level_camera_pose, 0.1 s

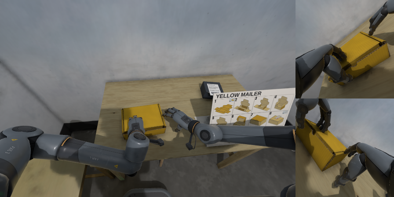R 130 600 350, -28 89 35, -55 -45 71, 93, tips 17 -8 123, 29 102 124, 6 102 125, -18 102 121. L -44 579 294, -4 98 21, 17 22 -96, 60, tips 17 -10 124, 27 -86 125, 6 -87 124, -16 -84 121. Base. Head -2 49. Camera 670, 0 75 66, 100 0 0
R532650338472589535445455571093t500500500i500500500m500500500r500500500 L489645324496598521517522404060t500500500i500500500m500500500r500500500 B500500500 E500500

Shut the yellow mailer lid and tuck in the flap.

R533651337473590534445456571091t500500501i499495501m500499501 L489646324496598521517521404057i499502500m500504500 E501500
